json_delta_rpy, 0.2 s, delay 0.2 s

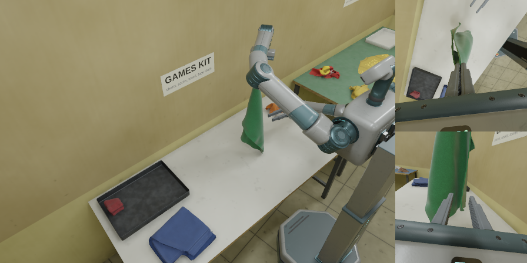R 650 -75 225, 23 97 -2, 97 -23 0, 40. L 638 118 658, -4 12 -99, -82 -57 -4, 3. Base. Camera -313 1221 1625, 59 -40 -70, -61 -79 -6

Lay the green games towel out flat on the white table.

{"right": {"position": {"x": 2.8, "y": 12.1, "z": -16.1}, "rotation": {"roll": 0.6, "pitch": -0.2, "yaw": 0.4}}, "left": {"position": {"x": 0.1, "y": 0.4, "z": -0.1}, "grip": 0.00}}
